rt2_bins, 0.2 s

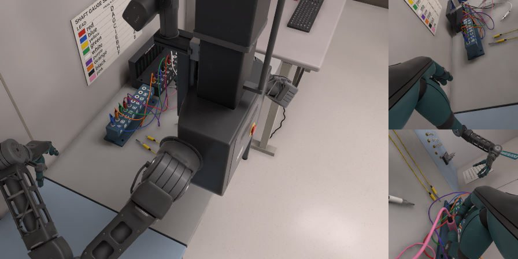R 305 -332 111, 44 27 -85, 0 95 30, 2, tips 18 34 106, 18 57 108, 7 44 63, -10 43 56. L 444 287 225, 0 0 -100, -34 94 0, 96, tips 15 12 123, 21 -106 124, 4 -106 125, -13 -107 122. Base. Camera -211 666 1148, 26 -60 -76, -90 -43 3

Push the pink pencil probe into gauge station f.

0 133 134 140 139 147 111 255 128 128 128 128 128 128 128 128 128 128 128 128 128 128 128 128 128 128 0 128 128 128 128 128 128 128 128 128 128 128 128 128 128 128
